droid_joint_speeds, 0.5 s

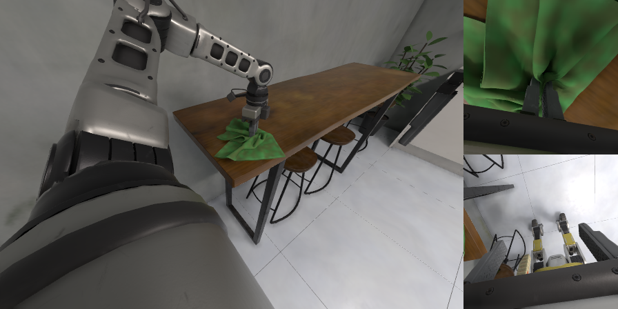R joints 105 7 -70 81 -77 114 -101, 403 13 357, 0 0 -100, 0 -100 0, 110. L joints -39 123 18 93 117 -64 129, 430 420 155, 0 -1 -100, 90 44 -1, 7. Torso joints 468. Base. Head 55 42. Camera 87 68 488, 43 61 -67, 82 -57 0

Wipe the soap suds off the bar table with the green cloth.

[0.00, 0.00, 0.00, 0.00, 0.00, 0.00, 0.00, 0.00, -0.02, 0.04, 0.00, -0.03, 0.04, 0.02, 0.18, 0.95, 0.000, 0.000, 0.000, 0.000, 0.00, 0.00]
